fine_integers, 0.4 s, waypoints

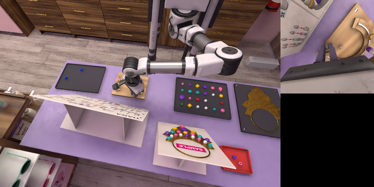R 607 -190 35, 0 0 -100, -64 -77 0, 13. Base. Camera 975 -77 714, -48 -10 -87, -19 98 -1
60746,-19032,3467,29498,-10742,-33,1330,0,0,0

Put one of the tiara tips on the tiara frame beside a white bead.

56367,-20156,10843,31298,-2373,36,48,-1,-2,0
